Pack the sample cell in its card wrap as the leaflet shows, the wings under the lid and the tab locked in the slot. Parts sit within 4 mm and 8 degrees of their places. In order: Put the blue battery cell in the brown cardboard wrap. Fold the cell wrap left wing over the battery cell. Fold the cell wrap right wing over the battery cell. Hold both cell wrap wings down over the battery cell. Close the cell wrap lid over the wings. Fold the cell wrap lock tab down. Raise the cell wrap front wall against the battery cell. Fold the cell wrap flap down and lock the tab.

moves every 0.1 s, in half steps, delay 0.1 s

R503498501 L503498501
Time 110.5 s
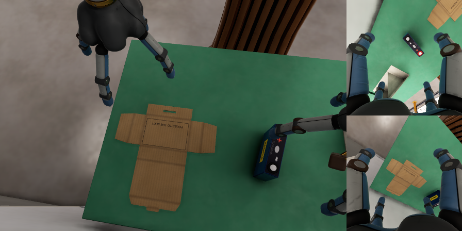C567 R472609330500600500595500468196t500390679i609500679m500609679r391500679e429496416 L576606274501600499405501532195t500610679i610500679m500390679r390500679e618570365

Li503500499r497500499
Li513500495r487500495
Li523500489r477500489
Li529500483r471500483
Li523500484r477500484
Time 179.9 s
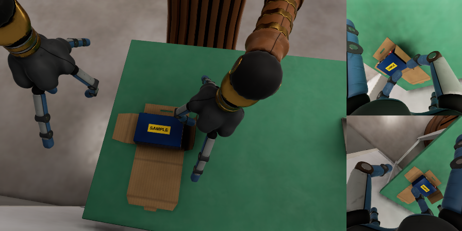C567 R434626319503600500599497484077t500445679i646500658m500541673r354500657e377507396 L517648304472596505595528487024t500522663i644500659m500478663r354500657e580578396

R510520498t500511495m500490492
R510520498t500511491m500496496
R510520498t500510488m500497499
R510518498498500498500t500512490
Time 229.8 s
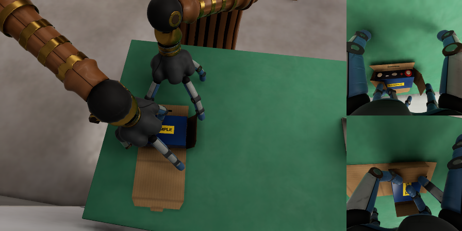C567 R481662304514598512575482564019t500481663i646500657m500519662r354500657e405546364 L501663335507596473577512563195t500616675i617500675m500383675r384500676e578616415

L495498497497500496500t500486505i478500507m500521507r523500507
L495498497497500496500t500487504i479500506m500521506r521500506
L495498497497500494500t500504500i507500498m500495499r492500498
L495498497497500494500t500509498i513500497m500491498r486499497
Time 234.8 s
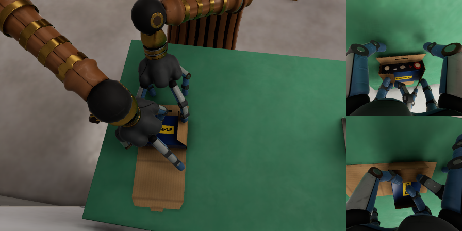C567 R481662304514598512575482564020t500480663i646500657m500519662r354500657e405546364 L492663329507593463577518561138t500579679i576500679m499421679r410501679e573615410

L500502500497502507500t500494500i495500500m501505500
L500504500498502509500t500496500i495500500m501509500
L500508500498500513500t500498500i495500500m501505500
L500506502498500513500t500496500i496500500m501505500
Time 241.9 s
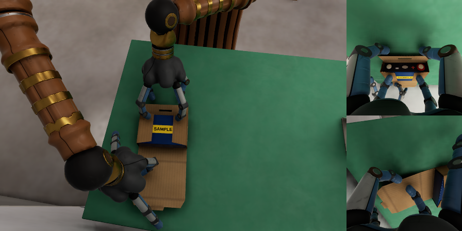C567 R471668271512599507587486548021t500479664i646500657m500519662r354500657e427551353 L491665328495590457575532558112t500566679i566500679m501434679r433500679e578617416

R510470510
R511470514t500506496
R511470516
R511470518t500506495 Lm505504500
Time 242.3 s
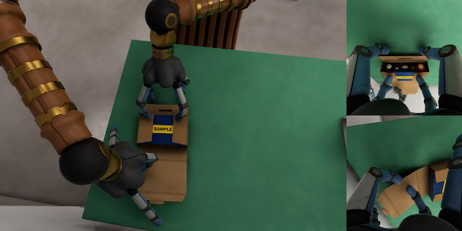C567 R472662273512599507587486548021t500479664i646500657m500519662r354500657e422548354 L491665328495590457575532558113t500566679i566500679m501434679r433501679e578617416

R510474519t500504496
R503478516t500497501e486484501 Lr509503501
R503484514t500496503
R502486512 Lm504505500
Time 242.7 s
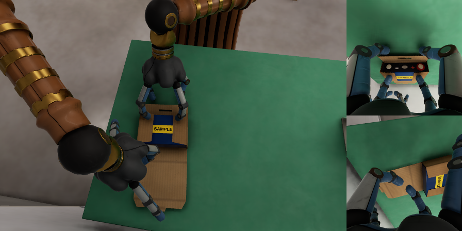C567 R473657277513599507587486548017t500483661i646500657m500519662r354500657e417544355 L491665328496590457575532558114t500566679i566500679m501433679r434500679e578617416

R502492512 Lm504506500
Rt500499501
hold
R502498500
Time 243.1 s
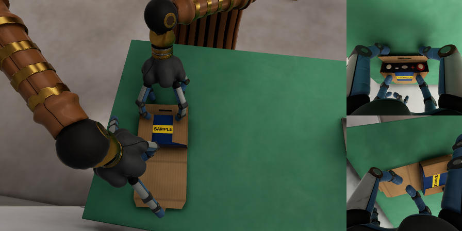C567 R473655278513599507587486548019t500481663i646500657m500519662r354500657e415543355 L491665328496590457575531559113t500566679i566500679m501433679r434500679e578617416

Lm504506500r509503500
hold
R500502500 Lm503507500
R497508492
R494516487
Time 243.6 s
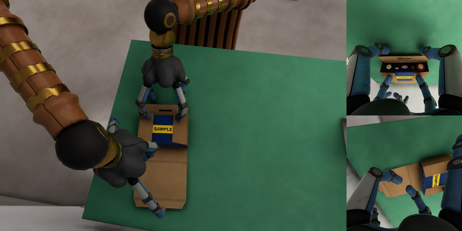C567 R473655278513599507587485548020t500480663i646500657m500519662r354500657e415543355 L491665328496590457575531559113t500566679i566500679m501433679r434500679e578617416

R493524483 Lr509503499
R492530481
R492534481498498500500
R497538484
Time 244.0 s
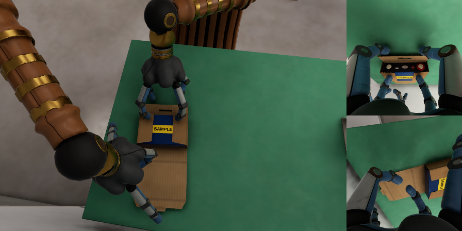C567 R471661274513599507586485548020t500480663i646500657m500519662r354500657e420547354 L491665328496590457575532558113t500566679i566500679m500433679r434500679e578617416

R498538488
R498536490500498502500 Lm503507501
R499530492e537512491
R501526494498500500500
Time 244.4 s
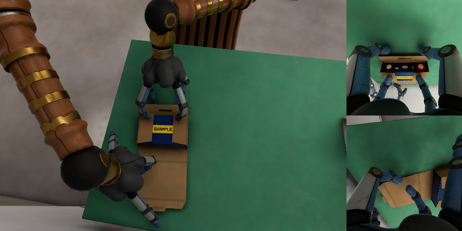C567 R470669271513599508586485549020t500480663i646500657m500519662r354500657e427552353 L491665328496590457575532558113t500566679i566500679m500433679r433500678e578617416

R502520498 Lm503508500
R504512501 Lm502508500r509502500
R504504499
R506502501
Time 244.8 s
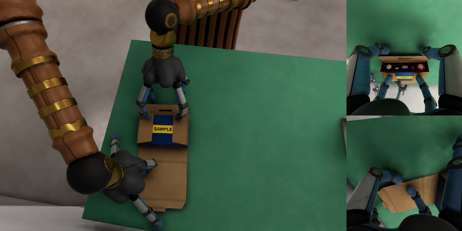C567 R470674270513599508586485549020t500480663i646500657m500519662r354500657e431554352 L491665328495590457575532558113t500566679i566500679m500433679r433500678e578617416

R508500501
R508500501
R508500501
R506498501
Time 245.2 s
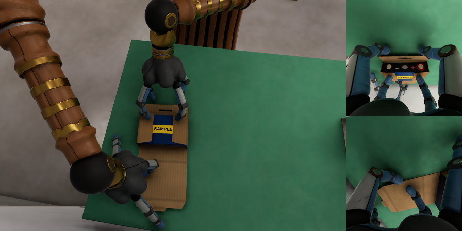C567 R472674270513599507586485549019t500480663i646500657m500519662r354500657e432555352 L491665328495590457575532558113t500566679i566500679m500433679r433500679e578617416

hold
hold
R506492501
R506486501501498496500 Lr510501501
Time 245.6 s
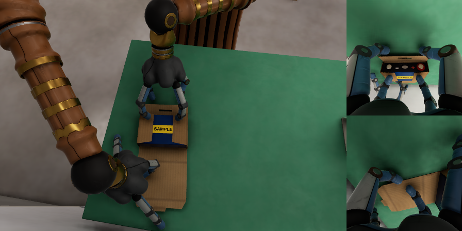C567 R472674270513599507586485549020t500480663i646500657m500519662r354500657e432554352 L491665328495590457575532558113t500566679i566500679m500433679r433500679e578617416

R504480501504498491500t500502499
R502476502506500489500
R503472504508500486500t500503498 Lm503509499
R503470508509500484500 Lr511501500
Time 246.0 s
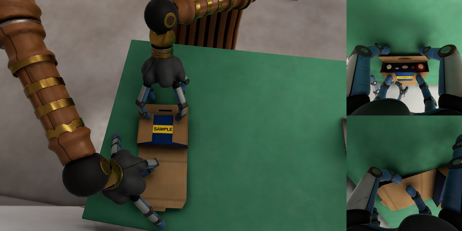C567 R472670270518598510585480549021t500478664i646500657m500519662r354500657e431554352 L491665328496590457575531559113t500566679i566500679m500433679r433500679e578617416

R504466509509500484500t500504497
R504466511511500484500
R505466515510498486500e498492498
R507466517508498486500t500505497e490490500 Lr510501499
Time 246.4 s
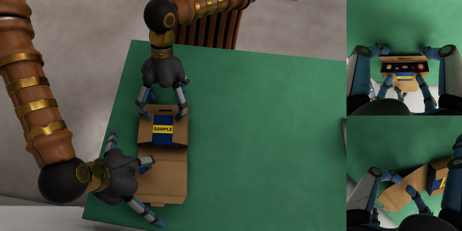C567 R472663272529594516582467547021t500479664i646500657m500519662r354500657e428554353 L491665328496590457575531559113t500566679i566500679m500433679r433500679e578617416

R508466521506500491500t500505497
R506470523505500493500t500505496 Lm503509500
R507472525
R509476527
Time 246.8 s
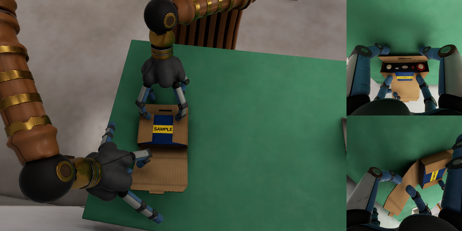C567 R473657276535592520579460546020t500479663i646500657m500519662r354500657e422551355 L491665328496590457575531559113t500566679i566500679m500433678r433501679e578617416

R509478525 Lr511500500
R508482523t500504498
R508486521
R508488519t500504498
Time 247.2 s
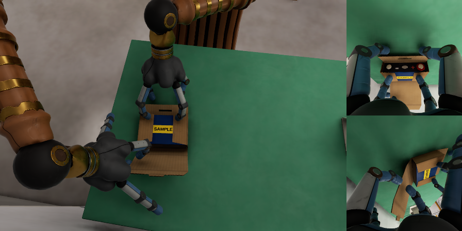C567 R473652281535591520579459546020t500480662i646500657m500519662r354500657e415550359 L491665328496590457575531559113t500566679i566500679m500433679r433500679e578617416

hold
Rt500504498
hold
hold
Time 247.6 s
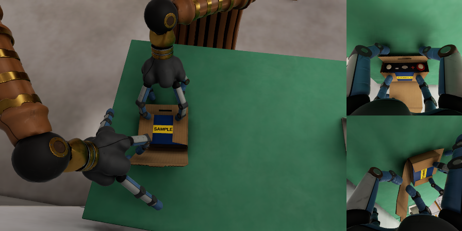C567 R473651283536591520579459546019t500481662i646500657m500519662r354500657e413550360 L491665328496590457575531559113t500566679i566500679m500433679r433500679e578617416

R500498502501502496500t500503499 Lm504510500
R492498501502508491500
R484500499504510489500
R475502496506512487500
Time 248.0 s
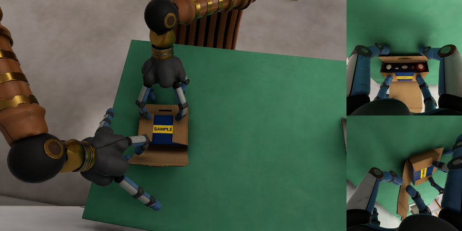C567 R472651283539590520579456543017t500482662i646500657m500519662r354500657e412551361 L491665328496590457575532559113t500566679i566500679m500433679r434500679e578617416

R473502495505514485500t500499501
R473502495505516485500t500497501e501512506 Lm503511500
R475502494507516484500
R477502494507514484500t500498501
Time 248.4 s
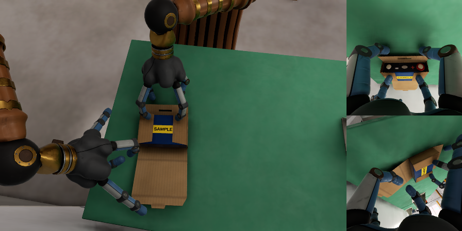C567 R467651282551584519577446533017t500482662i646500657m500519662r354500657e411554364 L491665328496590457575532559113t500566679i566500679m500433679r434500679e578617416

R479502494506514487500
R478500492504514487500
R480500493504512489500
R485500497504510491500
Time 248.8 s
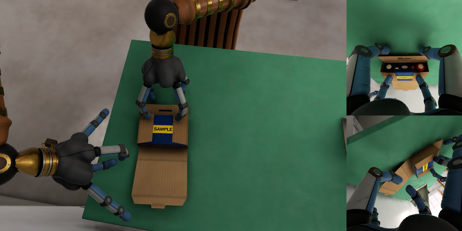C567 R462651280562577517574436522019t500480663i646500657m500519662r354500657e412557365 L491665328496590457575532559113t500566679i566500679m500433679r434500679e578616416

R492500499
R498500500
hold
hold
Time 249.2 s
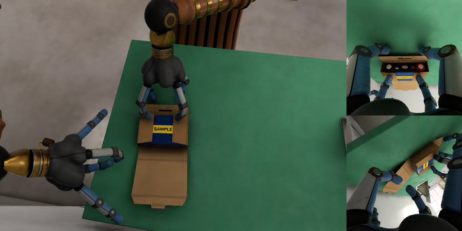C567 R459651279566574516572432517019t500480663i646500657m500519662r354500657e414558365 L491665328496590457575532559113t500566679i566500679m500434679r434500679e578616416

Ri499500501m500501501r501500501
Rt500509502i485501512m500499503r514500512
Rt500525505i450502529m499505517r550502529
Rt500539500i417504532m499506521r585503532
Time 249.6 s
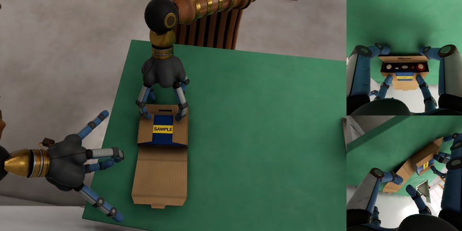C567 R459651279565574516572433517015t500486665i638500665m500520665r361500664e414558365 L491665328496590457575532559113t500566679i566500679m500434679r434500679e578616416

Rt500537493i408504520m499515521r593503520
Rt500525490i436503506m499507510r564502506
Rt500509495m500499503 Lm503511499r511500500
Rt500503498i484501498m500496500r512500499
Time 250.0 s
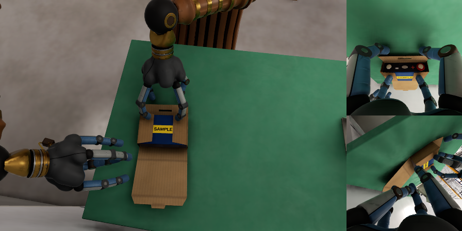C567 R459651279565574516572433517000t500527661i544505691m499534689r456503691e414558365 L491665328496590457575532559113t500566679i566500679m500434679r434500679e578616416

Rt500499501i488499495m500491495r512499495
Rt500495504i488497482m500491483r513498482
Rt500482513i493496460m501493459r507497460
Rt500475517i507496451m501503449r494497450
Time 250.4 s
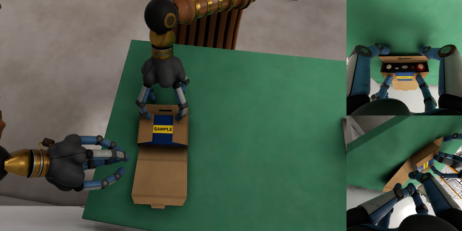C567 R459651279565574516572433517000t500526661i524503679m499529681r476502679e414558365 L491665328496590457575532559112t500566679i566500679m500434679r434500679e578616416

Ri512498463m501501456r488499462
Rt500484510
Rt500495502i505500494m500505494r495500494
Rm500503498
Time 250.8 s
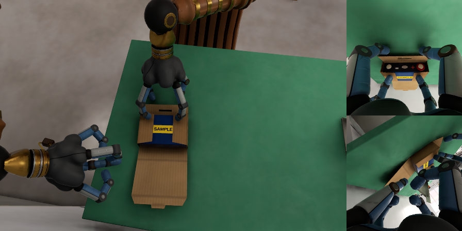C567 R459651279565574516572433517011t500502678i533500634m500532634r467500633e414558365 L491665328496590457575532559112t500566679i566500679m500434679r434500679e578616416

R502500502
R501508496500506500500
R499516492500512500500
R498522488500516498500
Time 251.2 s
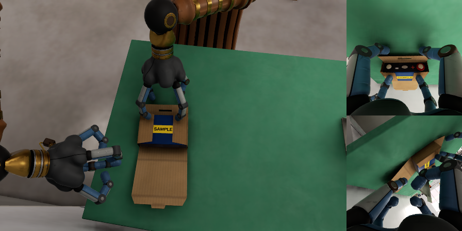C567 R459652278566574514572433515015t500500678i534500633m500535632r466500632e414559365 L491665328496590457574532559112t500566679i566500679m500434679r434500679e578616416

R499528484500520498500 Lr510499500
R503530481500522500500
R505530481500522500500
R509532480498524500500
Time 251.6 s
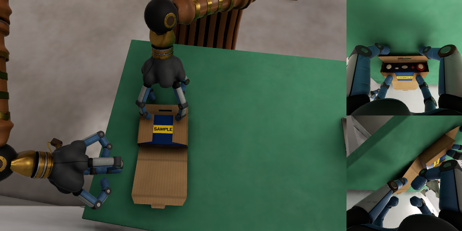C567 R459659274568573504573432504015t500500678i534500633m500535632r466500632e416562366 L491665328496590457574532559112t500566679i566500679m500434679r434500679e578616416

R512532475498526500500
R516530475498526498500e511516504
R520526474498526498500 Lm504510500
R524520473500526500500
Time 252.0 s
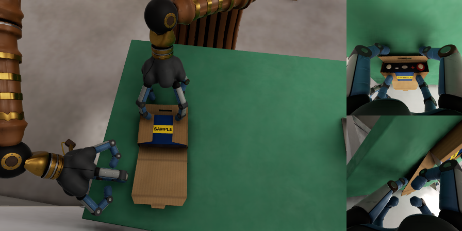C567 R461666268568572491572431491015t500500678i534500633m500535632r466500632e419566367 L491665328496590457574532559112t500566679i566500679m500434679r434500679e578617416

R530514476500524500500
R533508482498522498500
R532504484498522498500 Lm504510499
R528500489498518500500
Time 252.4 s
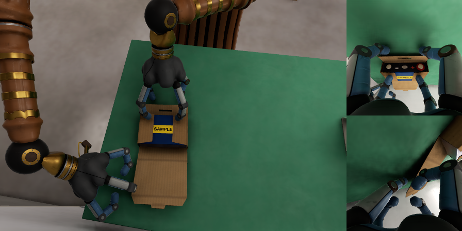C567 R467669262567572479568430478015t500500678i534500633m500535632r466500632e419570370 L491665328496590457574532559113t500566679i566500679m500434679r434500679e578617416

R525500493498514500500
R516498497500508500500 Lr510500499
R506498501500504500500
hold
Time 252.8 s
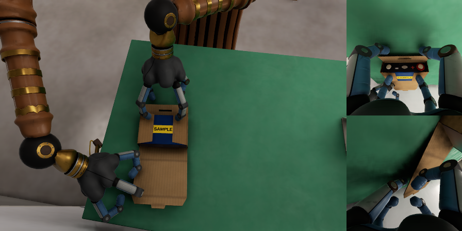C567 R471669260564572473566430472015t500500678i534500633m500535632r466500632e417572373 L491665328496590457574532559113t500566679i566500679m500434679r434500679e578617416

Lr510500500
hold
hold
Lm505510500
R504498501
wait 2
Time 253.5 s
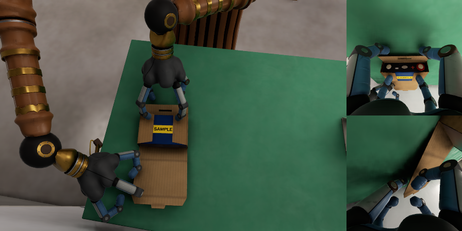C567 R471669260564572473566430472015t500500678i534500633m500535632r466500632e417572373 L491665328496590457574532559113t500566679i566500679m500434679r434500678e578617416

hold
R501476508497494494500
R503452514496488489500e482492503
R501442516496484489500e480484500
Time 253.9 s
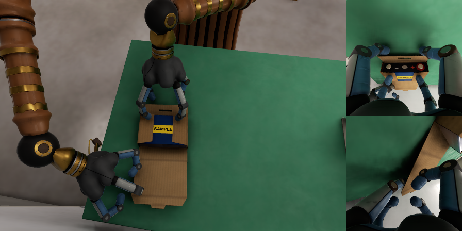C567 R472666261567569474565428475015t500500678i534500633m500535632r466500632e416572374 L491665328496590457574532559113t500566679i566500679m500434679r434500678e578617416

R501442518496480491500 Lr510501501
R502444524498478490500
R501442528500480490500
R501446536499480492500
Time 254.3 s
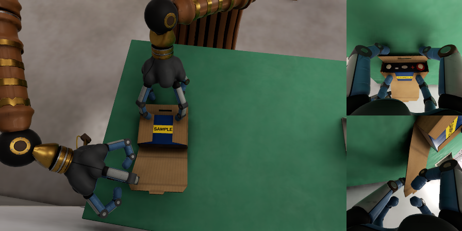C567 R472653266575564482562423486015t500500679i534500633m500535632r466500632e411569375 L491665328496590457574532559112t500566679i566500679m500434679r434500679e578617416

R504450544499478494500
R505454548501478496500e475482507
R503460552502478498500e473480509
R504468556502478500500e478486512 Lr509501500
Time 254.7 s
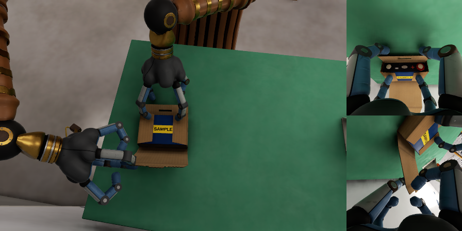C567 R472642276579561494561421496016t500500679i534500633m500535632r466500632e404567379 L491665328496590457574531559112t500566679i566500679m500434679r434500679e578617416

R505476558502480500500e482492513
R504486556502480500500e486496513
R502492555500480500500e487496508 Lr509501499
R503498552500480502500
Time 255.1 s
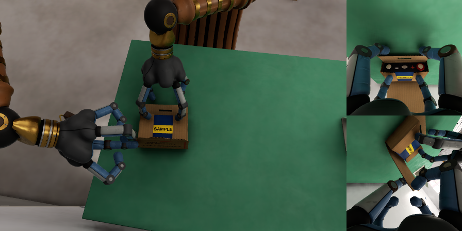C567 R473638289579562505561421505015t500500678i534500633m500535632r466500632e398565383 L491665328496590457574532559112t500566679i566500679m500434679r434500679e578617416

R505500548501482504500
R506504544501484504500t500500501
R507506539500486502500
R507508537500486502500 Lm504509500
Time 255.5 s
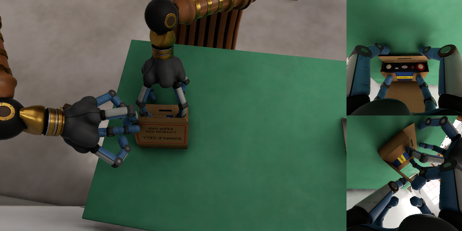C567 R473639299576563514562423513015t500500679i534500633m500535632r466500632e396564386 L491665327496590457574532559112t500566679i566500679m500434679r434500679e578617416

R506510531501488504500t500501499
R505510526501490504500t500500499e499492494
R504508522501490504500t500498501 Lr509501500
R503508516501488504500t500499501
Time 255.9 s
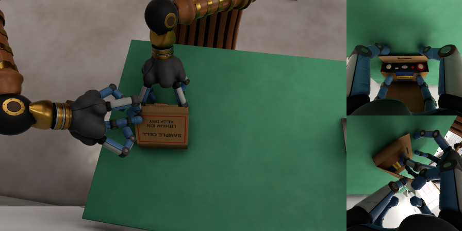C567 R474641306573565521563424518015t500501678i534500633m500535632r466500632e395564387 L491665327496590457574532559112t500566679i566500679m500434679r434500679e578617416

R502508512500490502500 Lr508501500
R503504506500494502500t500502499
Rt500504497
hold
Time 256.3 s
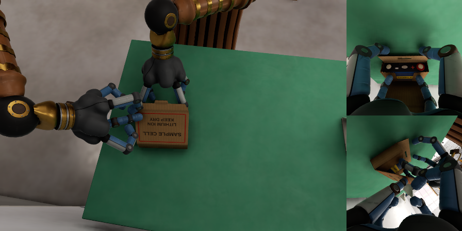C567 R474642308571566525563425522014t500502678i534500633m500535632r466500632e395564386 L491665328496590457574532559112t500566679i566500679m500434679r434500679e578617416

Rt500500499
Rt500494503
Rt500493504 L503520506m505508500
R501502504 L503514506
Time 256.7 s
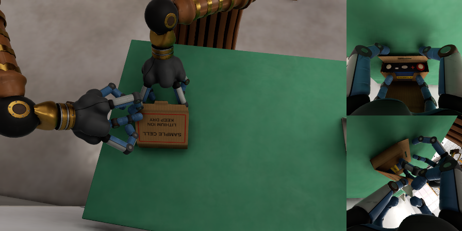C567 R474642308570566525563425522013t500502677i534500633m500535632r466500632e395564386 L491665328496590457574532559112t500566679i566500679m500434679r434500679e578617416

R501504508498500500500t500495502 L503508506
R504504509 L503504506
R503502508 L501500506
R501502506500498502500 L503500514r506502500
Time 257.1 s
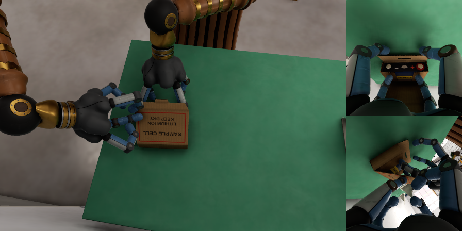C567 R474643309570567525563425522018t500498679i534500633m500535632r466500632e395564387 L491665328496591459575530559111t500566679i566500679m501435679r436500679e578617416

R503504508t500498501 L504500520
R504506509498498502500 L503500528m502505499r501501500
R504510513498498502500 L502500534m502504499r500501500
R505512515499498504500t500499501 L504496542m500501500r498501501
